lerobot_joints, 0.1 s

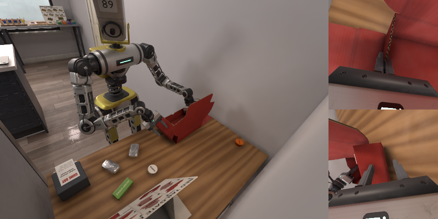R joints 17 16 -43 115 22 -76 66, 415 2 906, 44 44 -78, -12 -83 -54, 53. L joints 2 31 -5 100 30 -68 1, 465 318 823, 49 -7 -87, -15 -99 0, 3. Torso joints 484. Base. Camera 807 -518 1567, -47 63 -61, 76 65 8
{"right_j1.pos": 17.0, "right_j2.pos": 16.5, "right_j3.pos": -42.9, "right_j4.pos": 115.1, "right_j5.pos": 21.6, "right_j6.pos": -76.2, "right_j7.pos": 65.8, "right_grip.pos": 49, "left_j1.pos": 1.7, "left_j2.pos": 30.7, "left_j3.pos": -5.4, "left_j4.pos": 100.3, "left_j5.pos": 30.2, "left_j6.pos": -67.8, "left_j7.pos": 1.4, "left_grip.pos": 2, "t1.pos": 484.2, "forward.pos": 0.0, "left.pos": 0.0, "turn_left.pos": 0.0}

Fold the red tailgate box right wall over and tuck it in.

{"right_j1.pos": 19.2, "right_j2.pos": 12.5, "right_j3.pos": -44.8, "right_j4.pos": 111.8, "right_j5.pos": 20.0, "right_j6.pos": -77.7, "right_j7.pos": 66.3, "right_grip.pos": 56, "left_j1.pos": 1.6, "left_j2.pos": 30.6, "left_j3.pos": -5.6, "left_j4.pos": 99.5, "left_j5.pos": 30.4, "left_j6.pos": -67.0, "left_j7.pos": 0.8, "left_grip.pos": 0, "t1.pos": 483.9, "forward.pos": 0.0, "left.pos": 0.0, "turn_left.pos": 0.0}
